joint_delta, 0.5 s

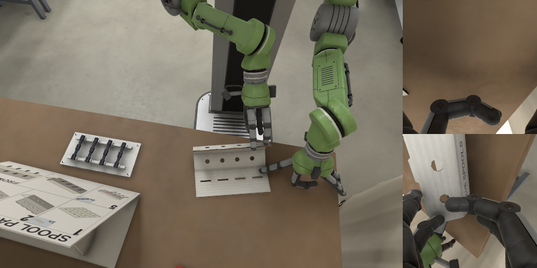R joints -44 -48 57 95 136 84 15, 403 3 70, 60 13 -79, -79 -6 -61, 34, tips 19 -67 149, 18 -17 123, -18 17 147, -18 -43 146. L joints -10 -21 60 58 145 97 66, 525 141 -1, 28 4 -96, 7 100 6, 126, tips 18 99 131, 18 -112 119, -18 22 97, -18 103 128. Torso joints 739. Base. Camera 730 -121 692, -45 -4 -89, -7 100 -1

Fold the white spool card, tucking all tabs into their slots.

R520578432431492376561494t500500498i500495485m500500500r500504501 L474505486488455486531500t500500500i500517517m500500500r500500500 T499 B500500500
